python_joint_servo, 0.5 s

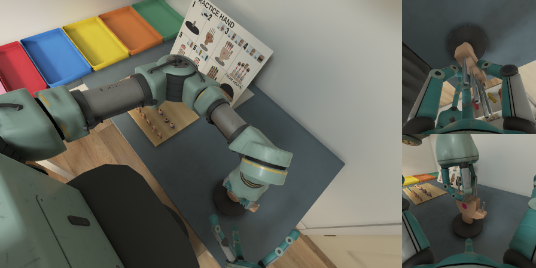R joints -26 42 -11 140 48 -12 108, 357 -147 164, 76 64 0, 56 -66 -50, 142, tips 0 -109 127, 96 55 129, -96 55 129. L joints 79 4 -83 104 -144 117 60, 410 -83 138, 8 -8 -99, 100 3 7, 18, tips 0 26 147, 5 -11 141, -7 -11 141. Torso joints 361. Base. Camera 199 -54 690, 38 29 -88, 75 -65 11
right.servo_j([-0.460, 0.726, -0.188, 2.452, 0.844, -0.201, 1.887])
right.gripper.move(0.142)
right.move_thumb(0.000, -0.109, 0.127)
right.move_index(0.096, 0.055, 0.129)
right.move_middle(-0.096, 0.055, 0.129)
left.servo_j([1.373, 0.074, -1.444, 1.818, -2.509, 2.037, 1.054])
left.gripper.move(0.018)
left.move_thumb(0.000, 0.026, 0.147)
left.move_index(0.005, -0.011, 0.141)
left.move_middle(-0.007, -0.011, 0.141)
torso.move(0.361)
base.move(0.000, 0.000, 0.000)

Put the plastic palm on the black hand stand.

right.move_index(0.095, 0.055, 0.129)
right.move_middle(-0.095, 0.055, 0.129)
left.servo_j([1.356, 0.073, -1.455, 1.816, -2.521, 2.024, 1.060])
left.gripper.move(0.003)
left.move_thumb(0.000, 0.002, 0.136)
left.move_index(-0.005, 0.003, 0.133)
left.move_middle(0.004, 0.002, 0.132)
